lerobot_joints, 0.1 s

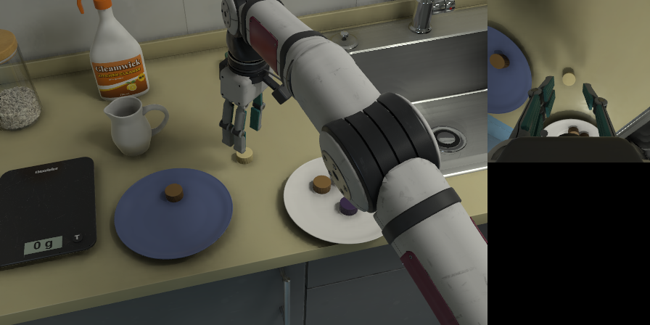R joints 71 59 -17 41 18 76 -33, 468 -705 73, 7 -7 -99, -77 -64 0, 50. Torso joints 380. Camera 595 42 739, -11 -70 -70, -98 21 -6
{"j1.pos": 71.1, "j2.pos": 59.4, "j3.pos": -17.0, "j4.pos": 40.8, "j5.pos": 18.2, "j6.pos": 76.4, "j7.pos": -32.9, "grip.pos": 42, "t1.pos": 380.0}

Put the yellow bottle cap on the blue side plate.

{"j1.pos": 71.1, "j2.pos": 59.9, "j3.pos": -16.9, "j4.pos": 41.4, "j5.pos": 18.3, "j6.pos": 75.3, "j7.pos": -33.0, "grip.pos": 42, "t1.pos": 380.0}
